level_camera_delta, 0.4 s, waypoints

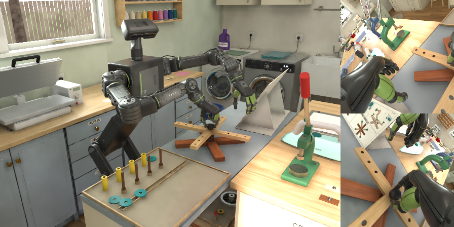R 181 562 1283, 0 100 0, 100 0 -9, 17, tips 15 25 124, 15 69 126, 6 45 62, -10 41 56, -22 41 51. L 341 508 1347, 0 100 0, -57 0 82, 65, tips 15 -7 125, 21 -86 125, 4 -86 126, -12 -87 122, -27 -89 109. Base. Camera 663, -1 36 93, 100 2 0

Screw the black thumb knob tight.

R499500500500501500504t488498500i511502500m500499504r500499504l501499504 L500500500500501500501t500500500i500500500m500499499r500500500l499500500 B500500500
